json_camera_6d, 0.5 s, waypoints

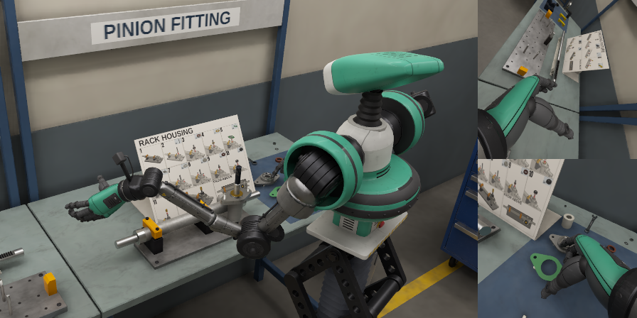R 176 84 2009, -34 93 14, -78 -36 51, 72, tips 15 -12 123, 15 106 123, 6 43 74, -10 40 66, -22 39 60. L -425 95 1483, -66 -14 74, 60 -68 41, 96, tips 15 12 123, 21 -106 124, 4 -106 125, -13 -107 122, -28 -104 102. Base. Camera 1091, 8 -87 -49
{"right": {"position": [0.176, 0.084, 2.009], "rotation": [-0.529, -0.062, -0.846, -0.778, -0.361, 0.513], "gripper": 0.072, "thumb": [0.015, -0.012, 0.123], "index": [0.015, 0.106, 0.123], "middle": [0.006, 0.043, 0.074], "ring": [-0.010, 0.040, 0.066], "little": [-0.022, 0.039, 0.060]}, "left": {"position": [-0.425, 0.095, 1.483], "rotation": [-0.452, -0.717, -0.531, 0.603, -0.684, 0.410], "gripper": 0.096, "thumb": [0.015, 0.012, 0.123], "index": [0.021, -0.106, 0.124], "middle": [0.004, -0.106, 0.125], "ring": [-0.013, -0.107, 0.122], "little": [-0.028, -0.104, 0.102]}, "base": [0.000, 0.000, 0.000]}

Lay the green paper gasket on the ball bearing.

{"right": {"position": [0.168, 0.102, 2.012], "rotation": [-0.529, -0.062, -0.846, -0.778, -0.361, 0.513], "gripper": 0.053, "thumb": [0.015, 0.003, 0.125], "index": [0.015, 0.088, 0.126], "middle": [0.006, 0.043, 0.074], "ring": [-0.010, 0.040, 0.065], "little": [-0.021, 0.039, 0.060]}, "left": {"position": [-0.425, 0.095, 1.483], "rotation": [-0.452, -0.717, -0.531, 0.603, -0.684, 0.410], "gripper": 0.096, "thumb": [0.015, 0.012, 0.123], "index": [0.021, -0.106, 0.124], "middle": [0.004, -0.106, 0.125], "ring": [-0.013, -0.107, 0.122], "little": [-0.028, -0.104, 0.102]}, "base": [0.000, 0.000, 0.000]}
